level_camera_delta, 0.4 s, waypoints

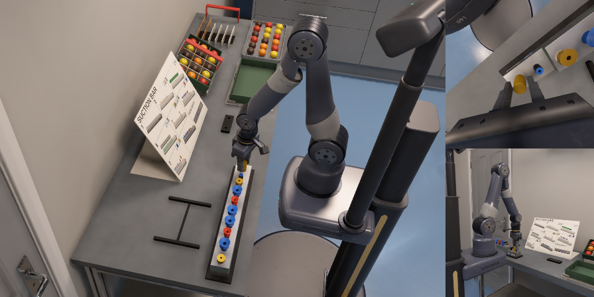R 126 1145 1073, 0 100 0, -53 0 -85, 34. Base. Camera 1213, 3 71 71, 100 -5 0

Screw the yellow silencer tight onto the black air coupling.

R500500499499500500480 B500500500
